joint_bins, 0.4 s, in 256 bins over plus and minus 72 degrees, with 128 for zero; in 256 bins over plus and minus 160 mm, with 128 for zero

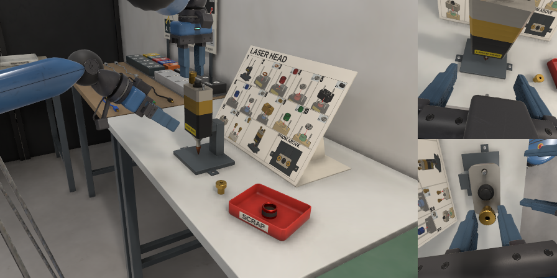R joints -42 56 42 0 -98 -45, 554 215 243, 0 0 -100, -100 5 0, 34. L joints 4 -24 121 14 -48 -19, 454 200 143, 76 -13 -64, -17 -98 0, 94. Torso joints 819. Base. Camera 15 -511 453, 58 71 -40, 77 -63 0

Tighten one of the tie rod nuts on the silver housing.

128 127 130 128 128 37 92 128 128 128 128 128 128 255 128 128 128 128
